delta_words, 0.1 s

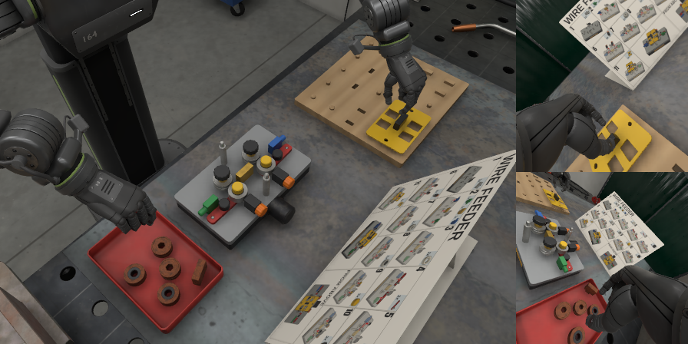R -203 616 344, 0 100 1, 96 0 -28, 24, tips 13 14 105, 13 64 105, 5 37 62, -8 34 56, -18 33 50. L 292 670 644, -1 100 0, -63 0 78, 13, tips 12 -21 104, 13 -57 105, 6 -36 63, -9 -34 55, -18 -33 50. Base. Camera 778, 0 82 58, 100 0 0

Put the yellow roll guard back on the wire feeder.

R right 0 close 1t500500500m499500500r500500499l500500499 L right 24 down 6 away 8 ccw 8 close 1t500500500i500500500m500500500r500500500l500500500 B500500500
